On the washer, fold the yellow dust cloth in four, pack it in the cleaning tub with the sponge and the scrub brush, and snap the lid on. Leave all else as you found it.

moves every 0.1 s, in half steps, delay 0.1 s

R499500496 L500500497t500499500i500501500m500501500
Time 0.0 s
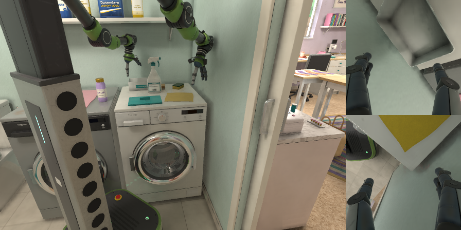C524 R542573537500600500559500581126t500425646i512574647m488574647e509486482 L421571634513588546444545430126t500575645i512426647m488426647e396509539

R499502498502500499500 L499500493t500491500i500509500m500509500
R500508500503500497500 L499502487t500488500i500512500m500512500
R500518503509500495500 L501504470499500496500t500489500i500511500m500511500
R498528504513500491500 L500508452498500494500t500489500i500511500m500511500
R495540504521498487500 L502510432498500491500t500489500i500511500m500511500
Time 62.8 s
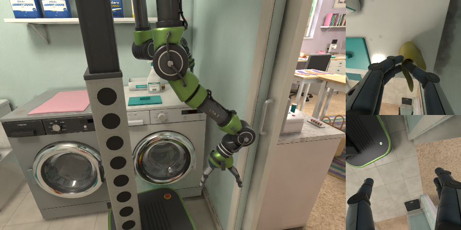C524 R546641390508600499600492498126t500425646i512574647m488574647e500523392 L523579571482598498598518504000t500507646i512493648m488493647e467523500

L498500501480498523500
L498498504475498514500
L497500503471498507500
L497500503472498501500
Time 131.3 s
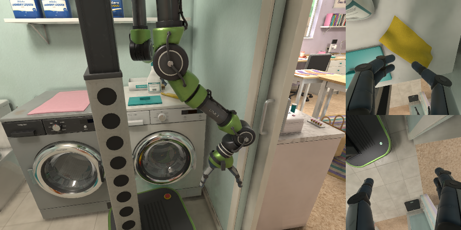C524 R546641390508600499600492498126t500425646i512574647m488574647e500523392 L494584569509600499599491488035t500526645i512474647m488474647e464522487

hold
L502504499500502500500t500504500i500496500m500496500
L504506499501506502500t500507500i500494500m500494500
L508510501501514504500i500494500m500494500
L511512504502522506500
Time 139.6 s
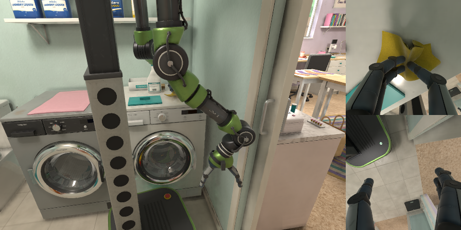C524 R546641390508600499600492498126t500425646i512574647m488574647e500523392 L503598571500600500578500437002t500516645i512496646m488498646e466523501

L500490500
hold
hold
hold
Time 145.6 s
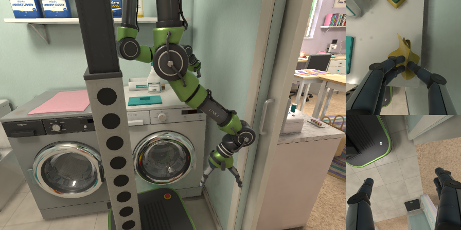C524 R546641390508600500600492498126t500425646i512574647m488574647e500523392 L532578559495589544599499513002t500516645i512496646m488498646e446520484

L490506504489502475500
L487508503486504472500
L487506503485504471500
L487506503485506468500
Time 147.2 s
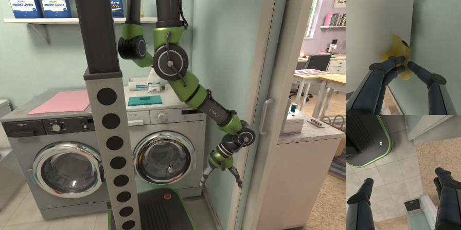C524 R546641390508600500600492498126t500425646i512574647m488574647e500523392 L524584561557580521580441508002t500516645i512496646m488499646e458519470

L470530508499500474500
L468530506499500480500
L467530508499500487500
L466530506499498493500
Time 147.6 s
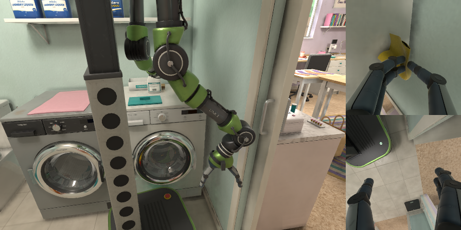C524 R546641390508600500600492498126t500425646i512574647m488574647e500523392 L520587562568571520571430508002t500516645i512496646m488499646e463520474

L467528505499498496500
L470526505
L478520506499498498500
L486516505
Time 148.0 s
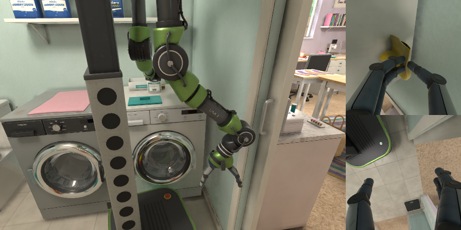C524 R546641390508600500600492498126t500425646i512574647m488574647e500523392 L515591563570569520569428509002t500516645i512496646m488499646e465521477

L491512502
hold
hold
hold
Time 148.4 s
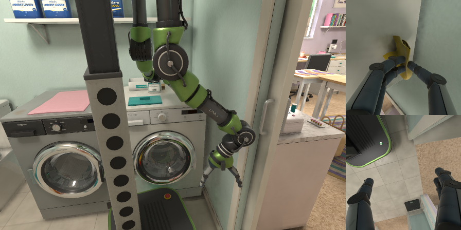C524 R546641390508600500600492498126t500425646i512574647m488574647e500523392 L514592563570569520569428509002t500516645i512496646m488499646e465521477

L497504503
L495504504500500497500
L491506508500500494500
L486508512502500493500
L480510517502500490500
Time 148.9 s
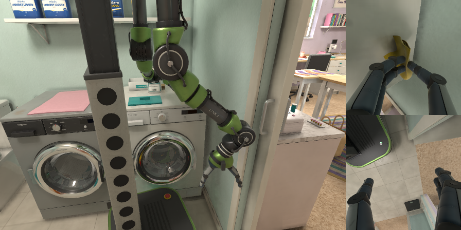C524 R546641390508600500600492498126t500425646i512574647m488574647e500523392 L513593564571567521567427509002t500516645i512496646m488499646e466521479

L479510518501500489500
L477510520501500489500
L476510521501500489500
L477510520501500489500
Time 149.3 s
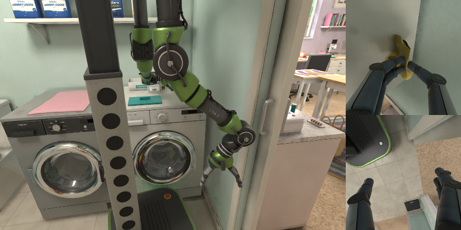C524 R546641390508600500600492498126t500425646i512574647m488574647e500523392 L510593567575563521563423509002t500516645i512496646m488499646e466522484

L479508518502500490500
L483508514501500492500
L488506511500500494500
L493506504
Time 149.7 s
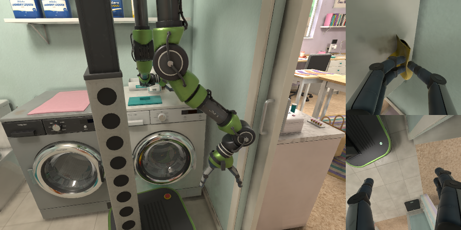C524 R546641390508600500600492498126t500425646i512574647m488574647e500523392 L507594570578559521559419508002t500516645i512496646m488499646e466523490

L496506501502500499500
hold
hold
hold
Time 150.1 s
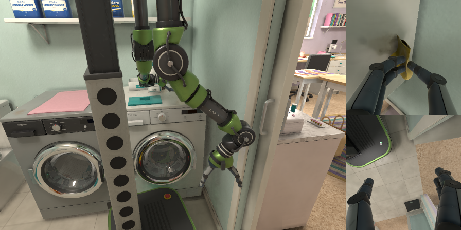C524 R546641390508600500600492498126t500425646i512574647m488574647e500523392 L507594570578558522558419508002t500516645i512496646m488499646e466523490

hold
L497504500
L493504498
L486506496
L481508493498500501500
L475510493497502503500
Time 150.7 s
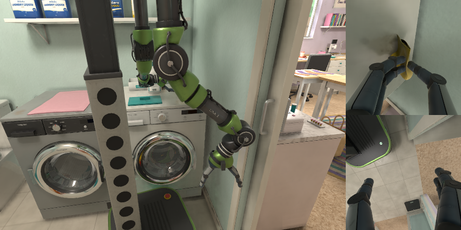C524 R546641390508600500600492498126t500425646i512574647m488574647e500523392 L505595569578559522558419508002t500516645i512496646m488499646e466523490

L471512491
L467512489498502504500
L465514488498502504500
L467514486498502507500
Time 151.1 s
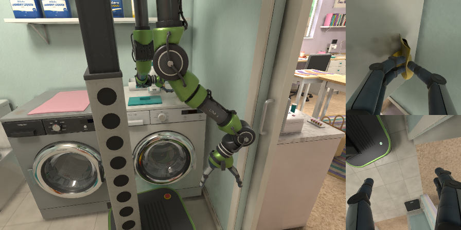C524 R546641390508600500600492498126t500425646i512574647m488574647e500523392 L500596568577560520560420508002t500516645i512496646m488499646e466523491

L467514486498502507500
L467514486498502510500
L467516486496502511500
L468516485496502514500
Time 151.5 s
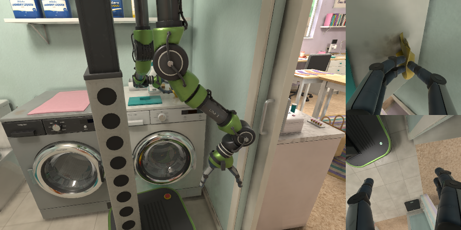C524 R546641390508600500600492498126t500425646i512574647m488574647e500523392 L495598566575564519563423509002t500516645i512496646m488499646e467523491

L470516487496502514500
L471516488496500514500
L475514490498500513500
L479512492498500510500
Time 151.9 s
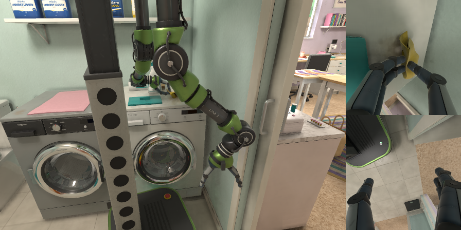C524 R546641390508600500600492498126t500425646i512574647m488574647e500523392 L491599564570569517569428509002t500516645i512496646m488499646e467523490

L486510493
L492508497498500504500
hold
hold
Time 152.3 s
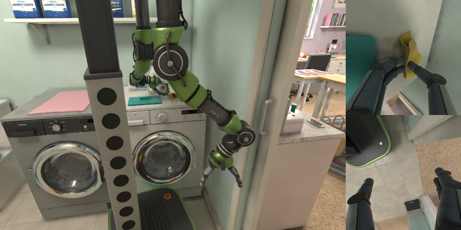C524 R546641390508600500600492498126t500425646i512574647m488574647e500523392 L489600563568571517571430510002t500516645i512496646m488499646e468523489

hold
L499504498500500503500
hold
L499504498499500508500
L499506498498500513500
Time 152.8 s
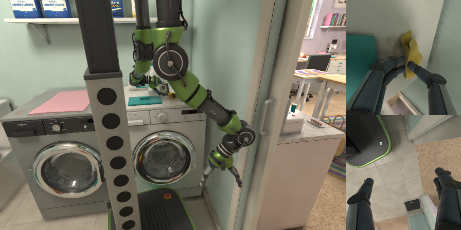C524 R546641390508600500600492498126t500425646i512574647m488574647e500523392 L489600563567572517572431510002t500516645i512496646m488499646e468523488

L499506498496498517500
L499506498496498520500
L499506498496496520500
L499506498496498520500
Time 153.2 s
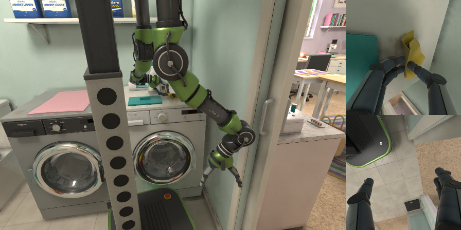C524 R546641390508600499600492498126t500425646i512574647m488574647e500523392 L488601563560578516577438512002t500516645i512496646m488499646e469522485

L499506498498498515500
L497506500498498510500
hold
hold
